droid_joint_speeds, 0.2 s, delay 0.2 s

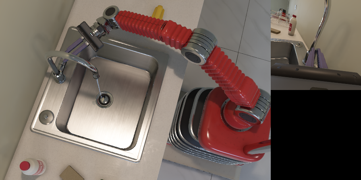R joints 15 50 68 90 68 -130, 855 41 1046, 56 81 -17, 82 -51 24, 11. Camera 488 439 2299, 3 -27 -96, -96 -28 5

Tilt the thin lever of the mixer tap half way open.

[0.00, 0.00, -0.01, -0.01, 0.00, 0.00, 0.79]
